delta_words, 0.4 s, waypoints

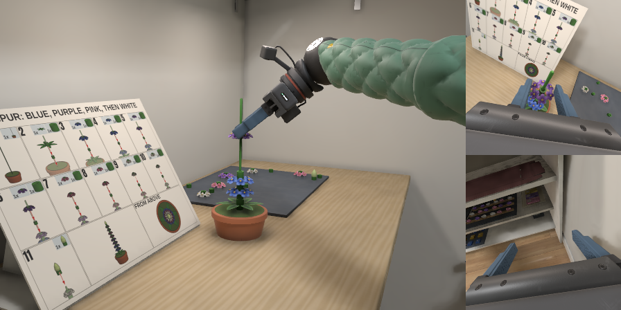R 703 517 1229, -74 54 40, 47 0 88, 110. L 18 109 870, -76 64 7, 10 0 100, 45. Base. Camera 1082, 0 18 98, 100 -1 0

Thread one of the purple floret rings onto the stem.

R right 0 tipaway 0 L down 60 tipaway 0 close 4 B499500500
